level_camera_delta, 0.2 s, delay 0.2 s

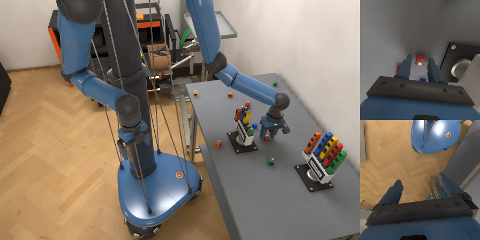R -163 781 604, 0 100 0, 73 0 68, 94. L 429 942 809, 0 100 0, -99 0 -16, 42. Base. Camera 1770, 1 72 70, 100 -1 0

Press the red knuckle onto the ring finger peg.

R500500500 L500513500500500500490
